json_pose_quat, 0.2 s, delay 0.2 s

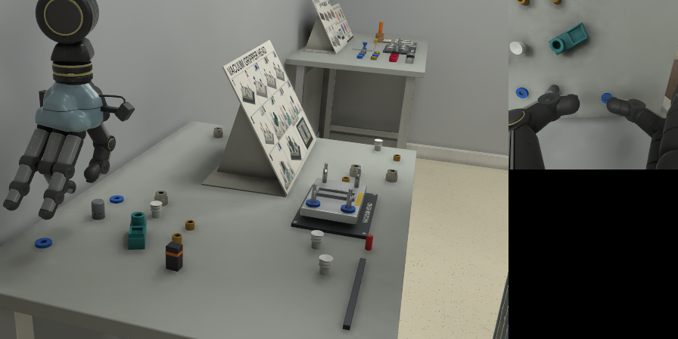R 665 440 109, -1 0 -100, -5 100 0, 35, tips 0 -30 158, 30 117 163, 0 28 160, -30 122 159. Base. Camera 49 1141 488, 37 -86 -35, -91 -41 5
{"arm": {"position": [0.665, 0.440, 0.109], "rotation": [0.003, 0.023, -1.000, 0.002], "gripper": 0.035, "thumb": [0.000, -0.030, 0.158], "index": [0.030, 0.117, 0.163], "middle": [0.000, 0.028, 0.160], "ring": [-0.030, 0.122, 0.159]}, "base": [0.000, 0.000, 0.000]}

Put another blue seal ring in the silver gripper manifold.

{"arm": {"position": [0.719, 0.482, 0.073], "rotation": [-0.001, 0.038, -0.999, -0.001], "index": [0.030, 0.124, 0.158], "ring": [-0.030, 0.125, 0.156]}}
